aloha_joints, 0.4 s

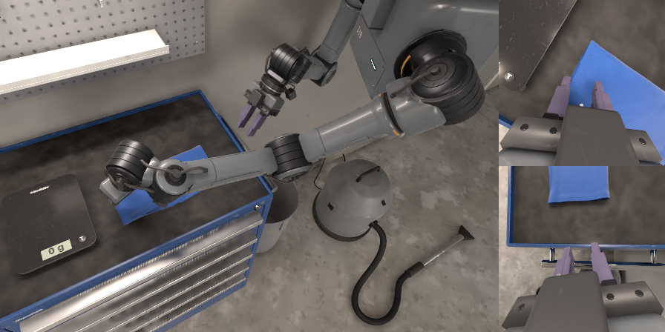R joints 6 3 -48 127 0 -96 13, 370 70 1040, 43 33 -84, 61 -79 0, 30. L joints 42 -5 28 71 -38 -95 -22, 678 273 1012, 32 -22 -92, -62 -78 -2, 36. Torso joints 510. Camera 458 693 1718, -11 -58 -80, -99 4 10
[0.728, -0.094, 0.489, 1.232, -0.671, -1.663, -0.380, 0.39, 0.104, 0.053, -0.846, 2.210, -0.005, -1.677, 0.219, 0.32, 0.510]

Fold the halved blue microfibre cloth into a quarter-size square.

[0.833, -0.050, 0.486, 1.020, -0.742, -1.722, -0.544, 0.39, 0.105, 0.054, -0.847, 2.209, -0.005, -1.677, 0.222, 0.32, 0.510]
